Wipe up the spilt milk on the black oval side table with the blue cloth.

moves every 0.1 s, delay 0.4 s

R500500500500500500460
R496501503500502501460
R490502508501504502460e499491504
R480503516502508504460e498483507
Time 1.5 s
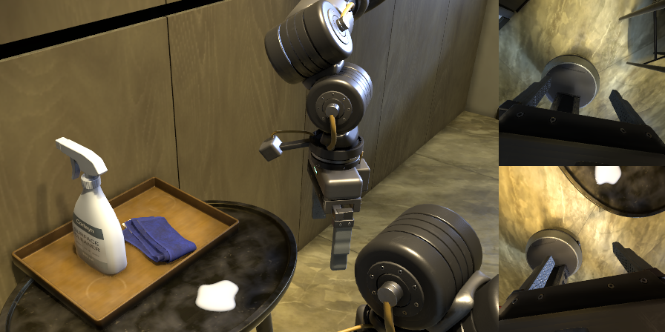C529 R526623410500600500489500599110e538542467 L530625331500600500489500599110e580595278

R470504523502512506460e500480509
R462506528502515507500
R459506531503517508500
R458506532503518509500
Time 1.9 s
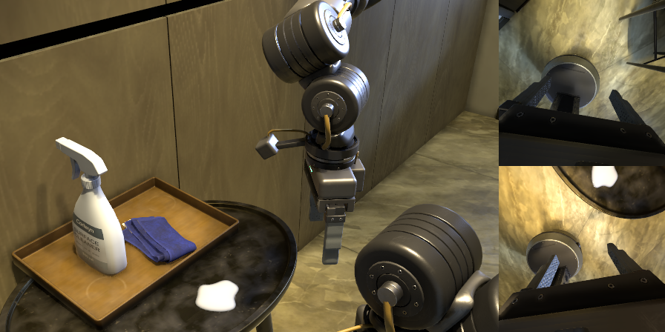C529 R520624414496600502497498600070e538539468 L530625332500600500489500599110e580595278

R457507533503518509500
R457507534503518509500
R457507534503518509500
R457506535504518509500
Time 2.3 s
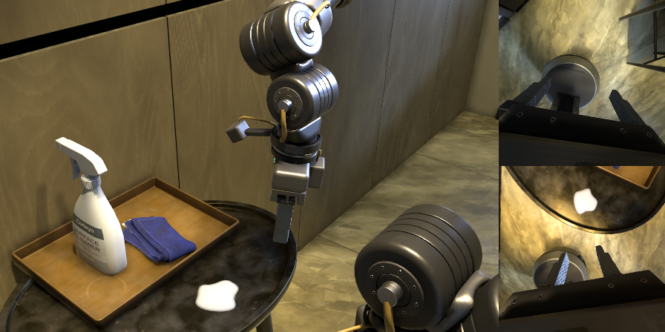C529 R506627425488599507518495598052e539535471 L530625332500600500489500599110e580595278

R459506534504518509500
R458506533503518509500
R458507532503518509500
R462507530504518509500
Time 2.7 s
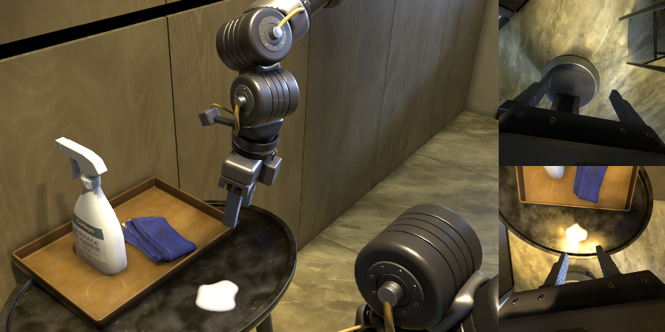C529 R489630439479597515543495590052e539536471 L530625332500600500489500599110e580595278

R469507525504517509500
R473511522503512507500
R474517523501506504500
R474523523
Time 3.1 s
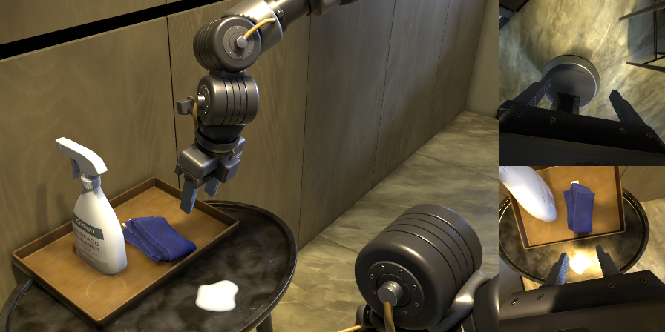C529 R471633453473592527567498574052e536539467 L530625332500600500489500599110e580595278

R474528522500500500500
R479528516
R485523511
R492514506
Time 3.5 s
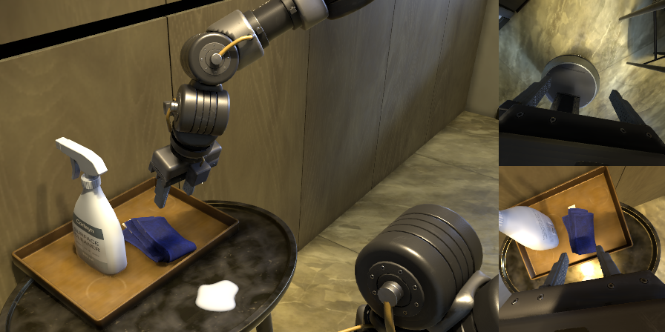C529 R461639462471591531573500568052e532543462 L530625331500600500489500599110e580595278

R496506502
hold
hold
hold
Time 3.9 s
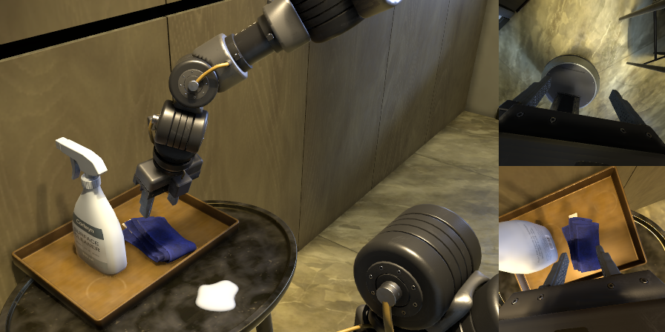C529 R454648467471591531573500569052e526549453 L530625331500600500489500599110e580595278

hold
R501501500
R501506500e499504501 L500505500e500506500
R500514500e499512501 L500514500e500515500
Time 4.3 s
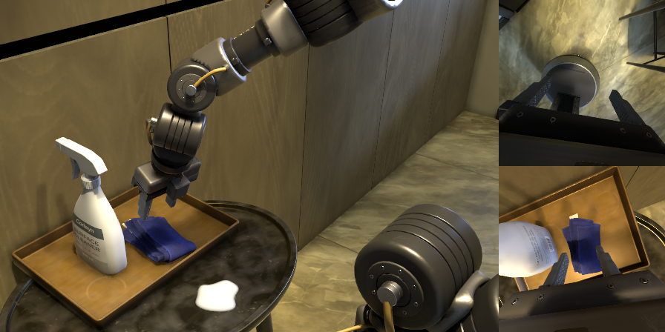C529 R454648467471591531573500569052e526549452 L530625331500600500489500599110e580595278

R499522499e499521500 L500523500e500522500
R500526500e500525499 L500526500e501524499
R500527500e500525498 L500526500e501523499
R500523500e500523500 L501523499e501522500
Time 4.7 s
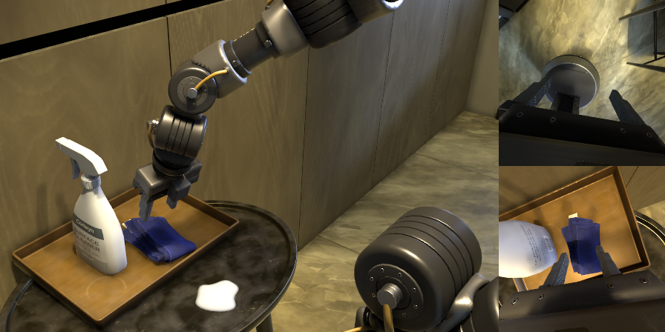C529 R455651467471591531573500569052e525551452 L530627332500600500489500599110e580598278

R500516499e501519503 L500517499e499521500
hold
R500501500
hold
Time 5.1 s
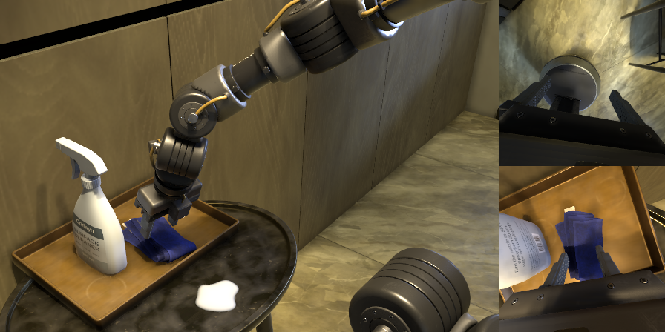C529 R454663467471591531573500569052e525561452 L530639331500600500489500599110e580607278

L501501500
hold
hold
R500501501
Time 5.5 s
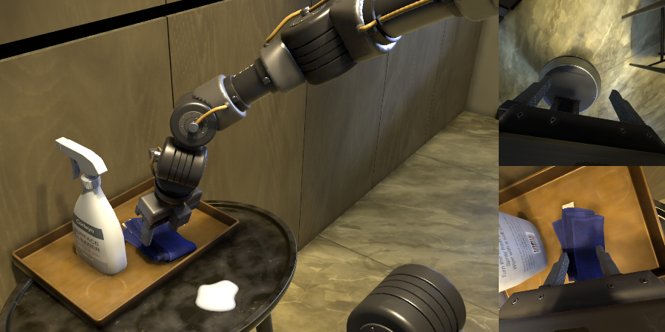C529 R454663467471591531573500569052e526564453 L530640331500600500489500599110e580610278

R499503501
R499504502
R498504502
R498503503
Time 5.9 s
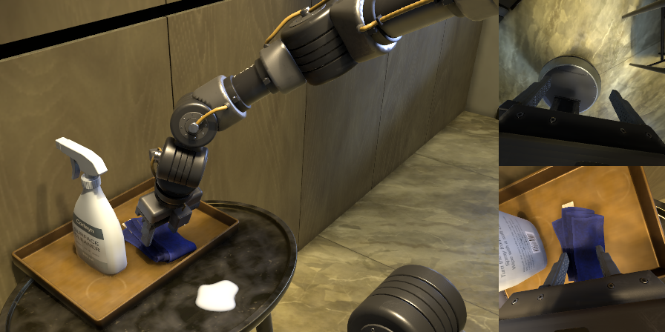C529 R454664467471591531573500569052e526564452 L530640331500600500489500599110e580610278

R498503502
R499503503
R499504503
R499505503
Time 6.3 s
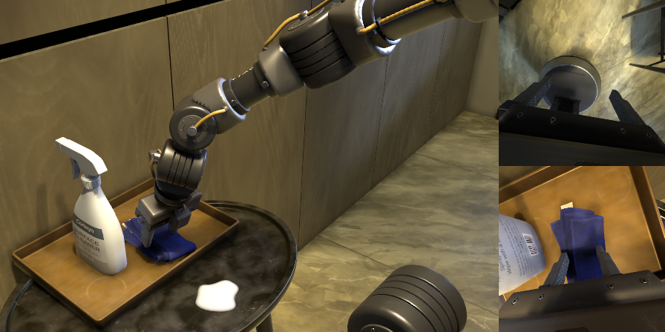C529 R454665468471591531573500569052e525565451 L530640331500600500489500599110e580610278

R498505502
R500500500
R500500501
hold
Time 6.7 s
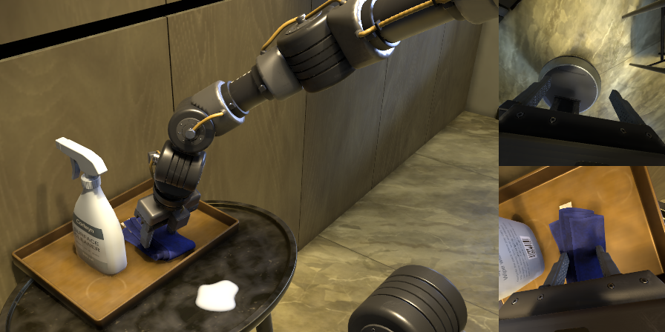C529 R453666470471591531573500569052e524566449 L530640331500600500489500599110e580610278

hold
hold
hold
R499501500500500500490
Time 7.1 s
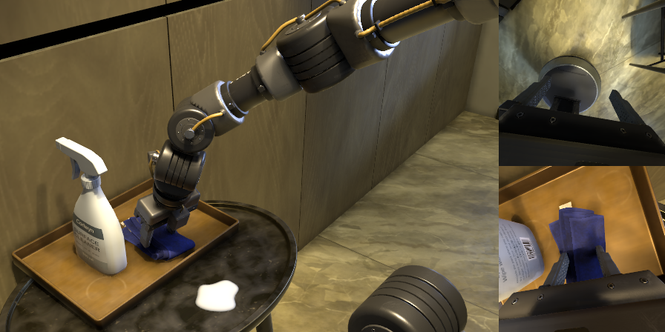C529 R453666470471591531573500569052e524566449 L530640332500600500489500599110e580610278

R499501500500500500490
R499501501500500501490
R499502500500500501490
R500502500500500500490
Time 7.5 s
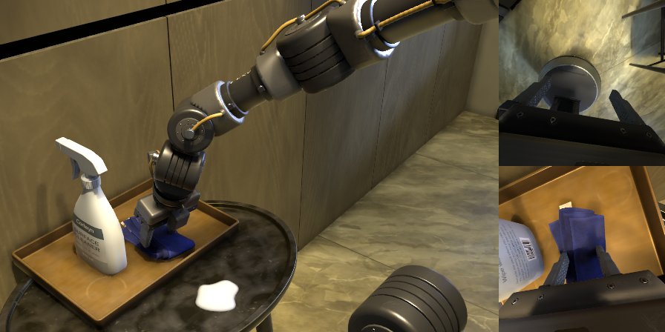C529 R453666470471591531573500569048e524566449 L530640331500600500489500599110e580610278

R500502499499500500490
R499502500499500500490
R500502500500500500490
R500502499500500500490
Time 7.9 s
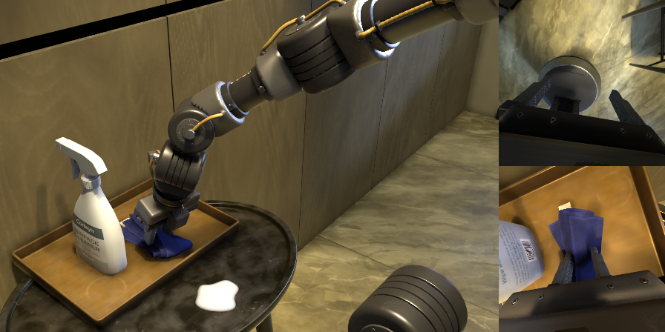C529 R453666470471590531573500569032e524566449 L530640331500600500489500599110e580610278

R500503499500500500490
R500503499499500500490
R500503499499499500490
R500503500500499499490
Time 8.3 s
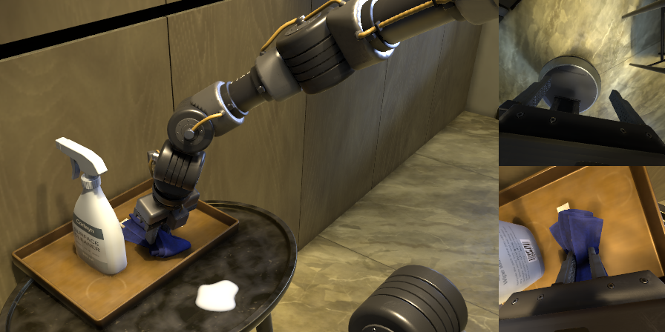C529 R453666470471590531573500569024e524566449 L530640331500600500489500599110e580610278

R500503500500500499490
R500504499500500500491
R500504499500500500491
hold
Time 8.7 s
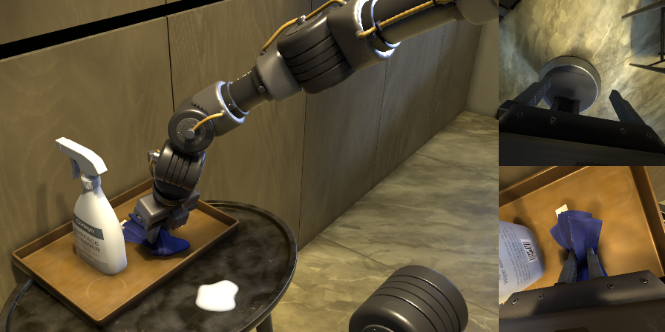C529 R453666470470590531572500569019e524566449 L530640331500600500489500599110e580610278

hold
hold
hold
R501495499
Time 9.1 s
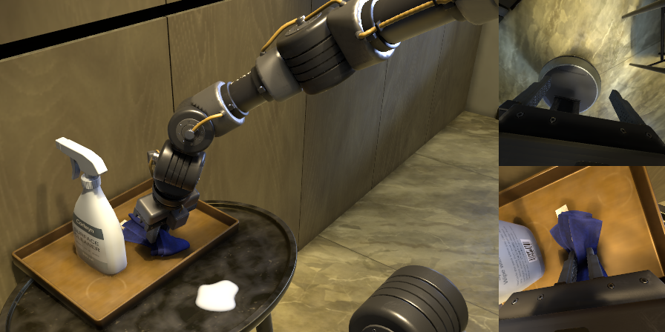C529 R452666470470590531573500569018e523566448 L530640331500600500489500599110e580610278

R503487498
R505473496
R509462493
R519458488500499500500
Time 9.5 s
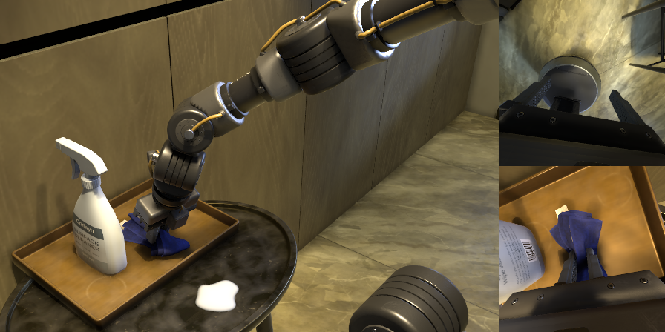C529 R453665470471590531572500569018e524565449 L530640331500600500489500599110e580610278

R530464483499498500500
R540480479499496499500e526482528
R547495476499495499500
R550503474500494499500
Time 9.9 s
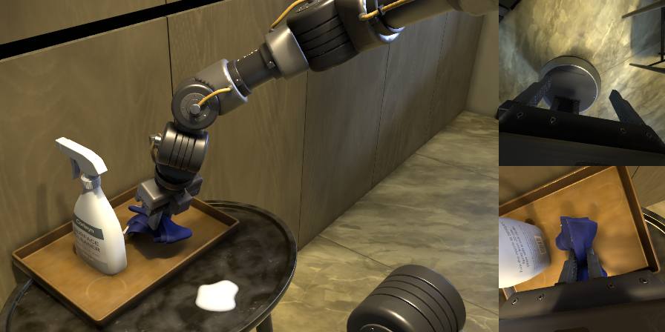C529 R457652467470590531572500569018e530558461 L530640331500600500489500599110e580610278

R550505474500494499500
R546509475500494499500
R541515477499494500500
R532522482499495500500
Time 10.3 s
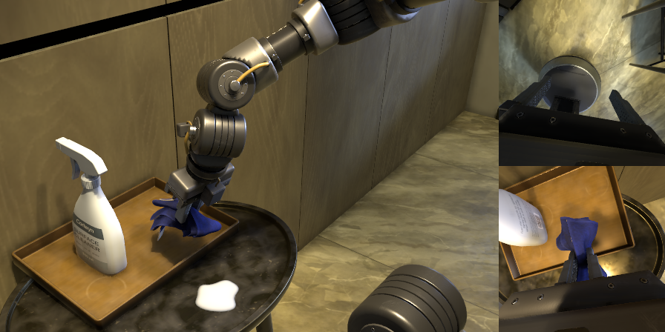C529 R474648458469591528568501574018e541553470 L530640332500600500489500599110e580610278

R522526489
R512531493
R504532497e497516491
R501528498
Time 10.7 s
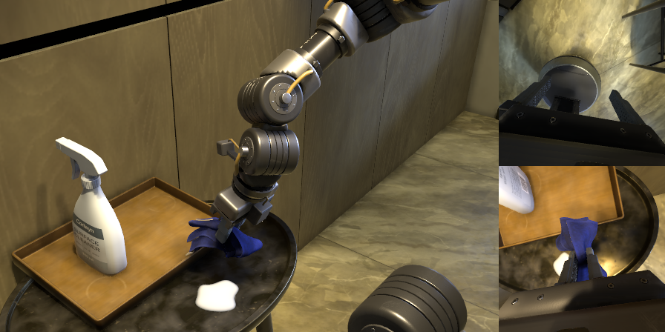C529 R491655449467591525562501578018e548554474 L530640331500600500489500599110e580610278

R499520500
R501511500
hold
hold
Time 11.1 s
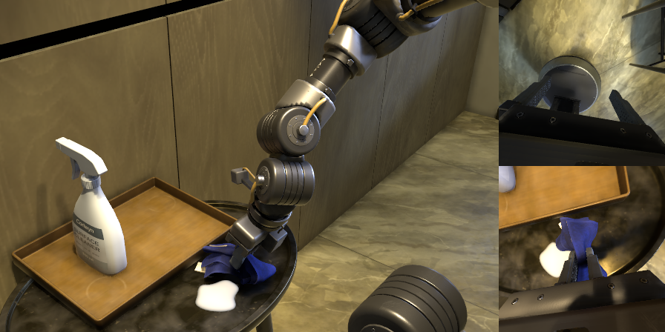C529 R493666448467591525562501578018e548560471 L530640331500600500489500599110e580610278

hold
R500501499
R498501496
R495502492
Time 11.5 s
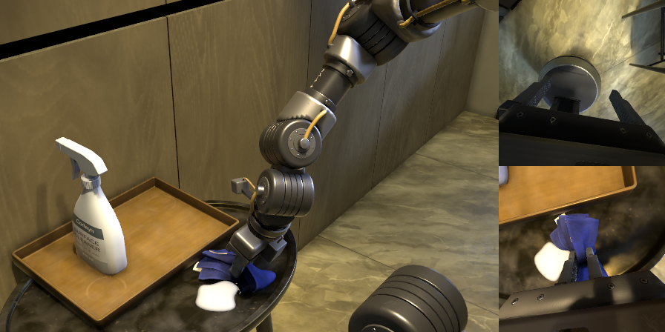C529 R493668448467591525562501579018e548562470 L530640331500600500489500599110e580610278

R490502487
R486501482
R484501479
R483502478
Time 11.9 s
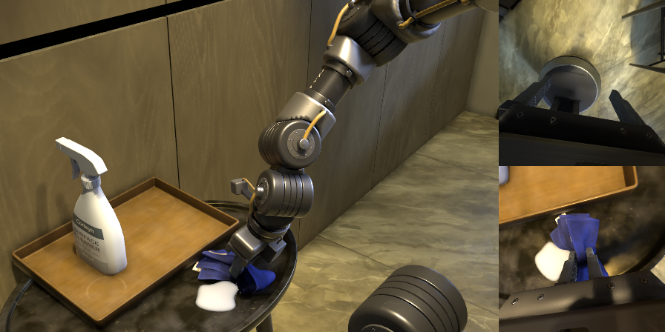C529 R493668447467591525562501578018e547563469 L530640331500600500489500599110e580610278

R483502478
R483501477
R483502477
R483502477
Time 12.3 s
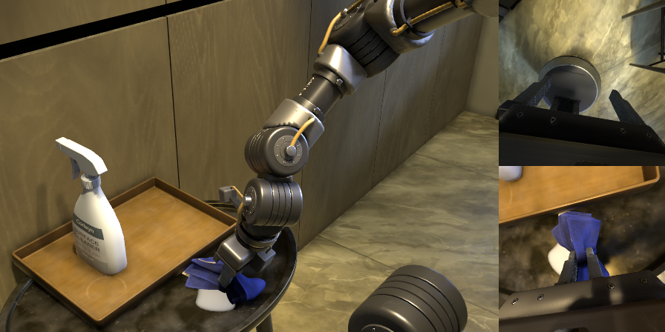C529 R487668439467591526562501578018e543566464 L530640331500600500489500599110e580610278

R483501477
R482502477
R482502477
R483501478
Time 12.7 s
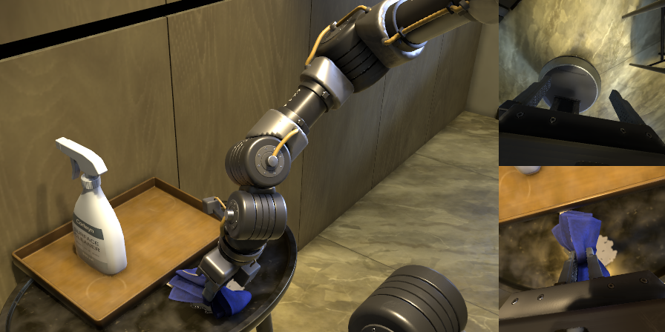C529 R480668430467591526562500578018e538570458 L530640331500600500489500599110e580610278

R486502480
R489502485
R499501496
R508502509
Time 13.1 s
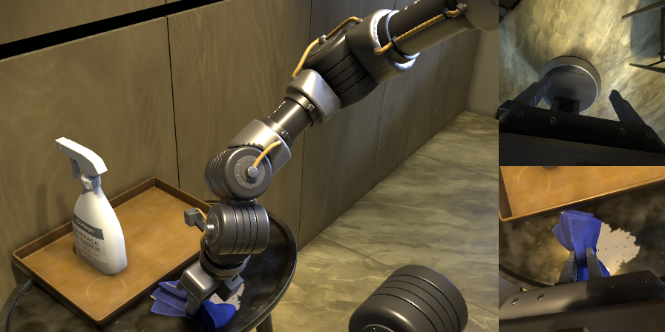C529 R474668423467591526562500579018e533574451 L530640331500600500489500599110e580610278

R517502521
R523502529
R526502533
R526502533
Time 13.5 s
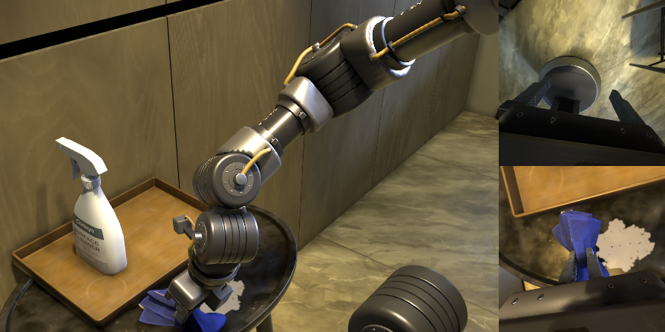C529 R473668421466591525562501579018e532574449 L530640331500600500489500599110e580610278

R526502533
R526502533
R525502532
R524502531
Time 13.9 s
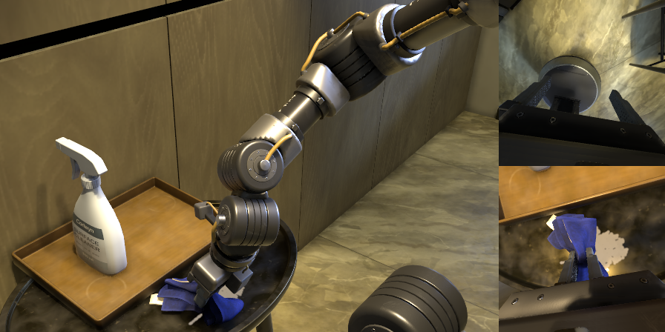C529 R483668434466591525562501578018e540570459 L530640331500600500489500599110e580610278

R520502525
R515502519
R508502510
hold
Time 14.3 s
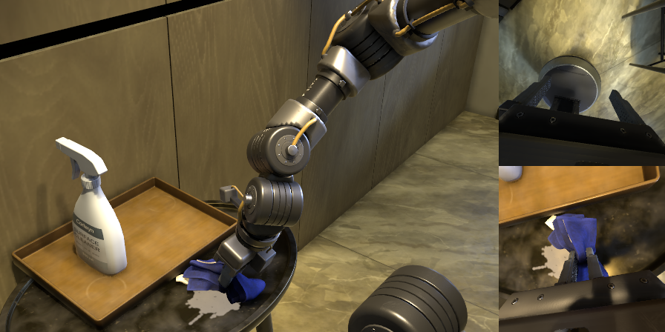C529 R492668446466591525562501579018e548565468 L530640331500600500489500599110e580610278

hold
R501492501
R502483502
R500467502
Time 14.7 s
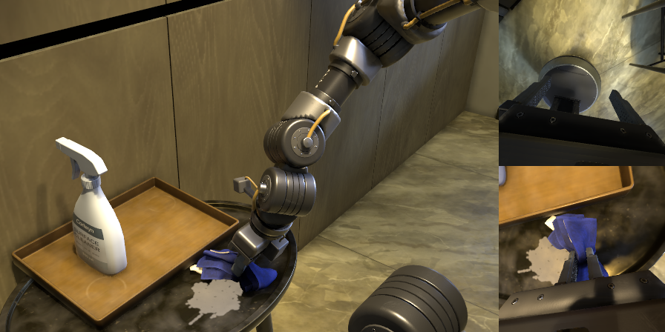C529 R494668449466591525562502579018e551563470 L530640331500600500489500599110e580610278

R497456501
R484454507501501500500
R471463515501503499500
R458479522501505499500
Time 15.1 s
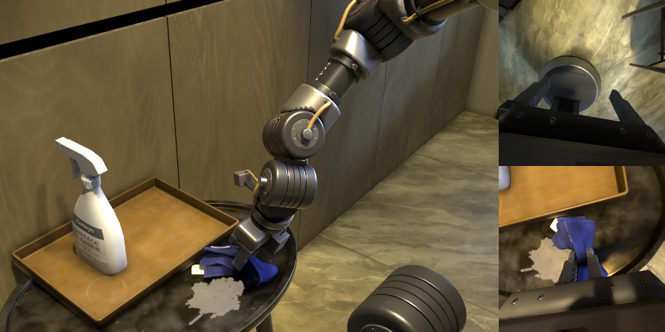C529 R495659449467591525562501579018e552559473 L530640332500600500489500599110e580610278

R450491525501505499500
R447498525501505500500e471505483
R448498524501505500500
R453502522501506500500
